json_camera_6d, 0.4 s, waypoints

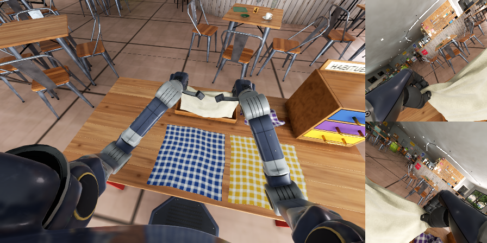R 241 -124 631, 9 15 98, 18 -97 14, 0, tips 15 41 125, 22 52 126, 4 49 126, -13 46 122, -28 49 110. L 8 -163 661, 9 16 98, -18 97 -14, 0, tips 18 -45 122, 21 -59 126, 4 -53 124, -12 -51 122, -27 -53 110. Base. Head 12 54. Camera 661, 0 -58 -81
{"right": {"position": [0.241, -0.124, 0.631], "rotation": [-0.980, -0.161, 0.117, 0.177, -0.975, 0.135], "gripper": 0.000, "thumb": [0.015, 0.041, 0.125], "index": [0.022, 0.052, 0.126], "middle": [0.004, 0.049, 0.126], "ring": [-0.013, 0.046, 0.122], "little": [-0.028, 0.049, 0.110]}, "left": {"position": [0.008, -0.163, 0.661], "rotation": [0.979, 0.165, -0.115, -0.181, 0.974, -0.138], "gripper": 0.000, "thumb": [0.018, -0.045, 0.122], "index": [0.021, -0.059, 0.126], "middle": [0.004, -0.053, 0.124], "ring": [-0.012, -0.051, 0.122], "little": [-0.027, -0.053, 0.110]}, "base": [0.000, 0.000, 0.000], "head": [0.201, 0.949]}

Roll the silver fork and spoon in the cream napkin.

{"right": {"position": [0.246, -0.141, 0.642], "rotation": [-0.980, -0.162, 0.117, 0.178, -0.974, 0.138], "gripper": 0.000, "thumb": [0.020, 0.078, 0.106], "index": [0.019, 0.031, 0.116], "middle": [0.005, 0.039, 0.120], "ring": [-0.013, 0.047, 0.122], "little": [-0.028, 0.049, 0.110]}, "left": {"position": [0.013, -0.180, 0.672], "rotation": [0.979, 0.165, -0.116, -0.181, 0.973, -0.142], "gripper": 0.000, "thumb": [0.016, -0.052, 0.119], "index": [0.020, -0.048, 0.122], "middle": [0.004, -0.052, 0.123], "ring": [-0.012, -0.052, 0.122], "little": [-0.027, -0.054, 0.110]}, "base": [0.000, 0.000, 0.000], "head": [0.199, 0.949]}
